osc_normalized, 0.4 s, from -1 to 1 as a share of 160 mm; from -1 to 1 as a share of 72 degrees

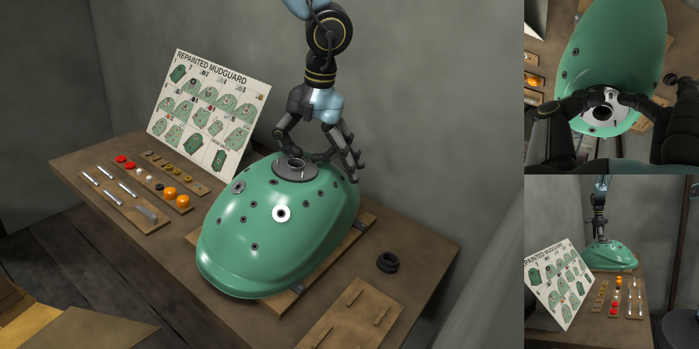R 747 -130 201, 0 0 -100, 34 -94 0, 18, tips 0 -22 158, 30 113 166, 0 19 160, -30 111 167. Base. Camera 148 -490 626, 64 52 -57, 66 -74 7

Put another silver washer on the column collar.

[0.001, 0.000, 0.012, 0.000, 0.000, 0.000, 0.74, 0.000, 0.000, 0.000, 0.000, 0.040, -0.038, 0.000, 0.000, 0.000, 0.000, 0.049, -0.038, 0.000, 0.000, 0.000]
